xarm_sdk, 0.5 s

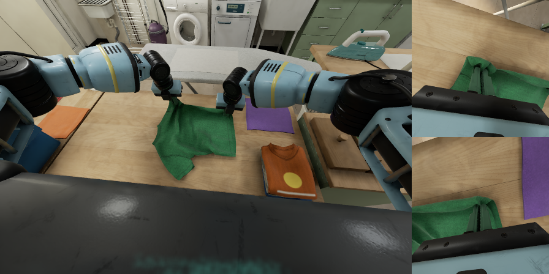R 619 -46 845, 23 4 -97, 2 -100 -4, 4. L 639 203 878, 26 -4 -96, 1 -100 5, 5. Base. Head 6 57. Camera 168 7 1331, 54 5 -84, 10 -100 0
right.set_servo_cartesian([618.6, -45.6, 844.6, -177.9, -13.1, 0.9])
right.set_gripper_position(28)
left.set_servo_cartesian([639.0, 202.7, 878.2, 177.3, -15.0, 1.4])
left.set_gripper_position(36)
base.move(0.0, 0.0, 0.0)
head.move(5.7, 57.3)

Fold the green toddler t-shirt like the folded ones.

right.set_servo_cartesian([626.0, -45.0, 839.4, -177.8, -13.7, 0.8])
right.set_gripper_position(0)
left.set_servo_cartesian([647.6, 202.8, 872.4, 177.4, -15.8, 1.3])
left.set_gripper_position(13)
base.move(-0.1, 0.0, 0.0)
